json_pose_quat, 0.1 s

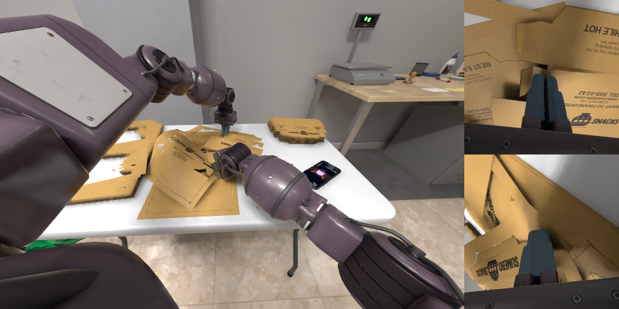R 630 396 17, 20 67 -72, -22 -68 -69, 0. L 817 545 41, 0 0 -100, 37 -93 0, 2. Camera 331 58 416, 59 54 -60, 68 -74 0
{"right": {"position": [0.630, 0.396, 0.017], "rotation": [0.371, -0.916, 0.140, -0.051], "gripper": 0.000}, "left": {"position": [0.817, 0.545, 0.041], "rotation": [0.002, -0.982, -0.188, 0.000], "gripper": 0.002}}

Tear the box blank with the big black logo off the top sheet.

{"right": {"position": [0.630, 0.396, 0.011], "rotation": [0.367, -0.918, 0.142, -0.048]}, "left": {"position": [0.816, 0.547, 0.023], "gripper": 0.000}}
